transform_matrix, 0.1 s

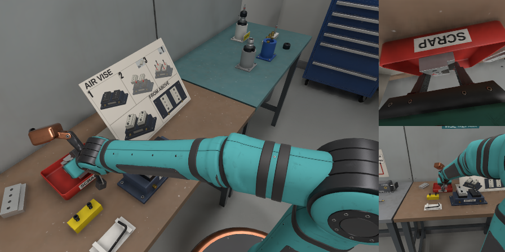R 681 -70 902, 72 -17 -67, 23 97 0, 56. Camera 165 256 1525, 25 -69 -68, -94 -34 0
matrix: -0.650 0.230 0.725 0.681 0.153 0.973 -0.171 -0.070 -0.744 0.000 -0.668 0.902; gripper: 0.056

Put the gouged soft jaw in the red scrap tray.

matrix: -0.651 0.230 0.724 0.680 0.153 0.973 -0.171 -0.070 -0.744 0.000 -0.669 0.885; gripper: 0.046
